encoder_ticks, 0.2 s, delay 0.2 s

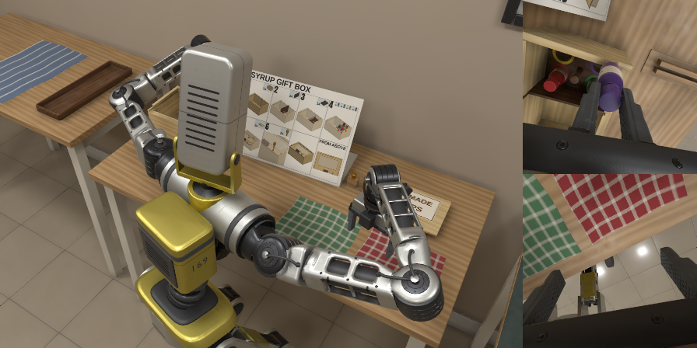R joints 137 71 -120 128 -70 93 -126, 320 -278 191, 0 0 -100, 0 -100 0, 110. L joints 87 80 -65 95 92 -112 -53, 383 461 208, 0 0 -100, -93 -37 0, 22. Torso joints 349. Base. Camera -434 -689 1150, 50 54 -67, 73 -68 0
3603,2857,681,3508,1248,3105,613,110,3040,2957,1306,3129,3091,774,1446,22,349,0,0,2048

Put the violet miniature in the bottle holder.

3602,2857,681,3507,1248,3105,613,110,2967,2985,1277,3099,3066,873,1326,0,349,0,0,2048
